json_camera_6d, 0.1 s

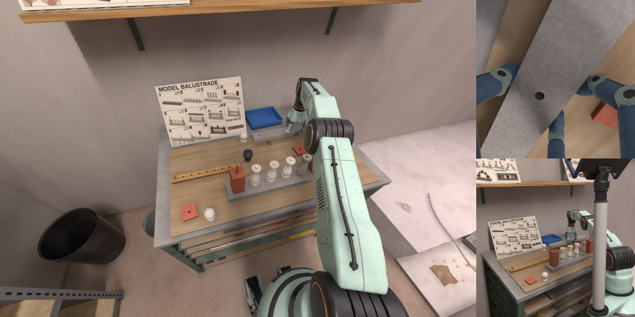R 290 -140 895, 0 65 76, 27 74 -62, 51, tips 0 -46 147, 19 15 145, -25 15 145. Base. Head -14 50. Camera 646, 0 -64 -77
{"arm": {"position": [0.290, -0.140, 0.895], "rotation": [0.964, -0.203, 0.172, 0.266, 0.736, -0.623], "gripper": 0.051, "thumb": [0.000, -0.046, 0.147], "index": [0.019, 0.015, 0.145], "middle": [-0.025, 0.015, 0.145]}, "base": [0.000, 0.000, 0.000], "head": [-0.244, 0.872]}

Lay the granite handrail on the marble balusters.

{"arm": {"position": [0.291, -0.142, 0.886], "rotation": [0.964, -0.203, 0.172, 0.266, 0.740, -0.618], "gripper": 0.036, "thumb": [0.000, -0.016, 0.138], "index": [0.014, -0.007, 0.138], "middle": [-0.022, -0.003, 0.140]}, "base": [0.000, 0.000, 0.000], "head": [-0.244, 0.873]}
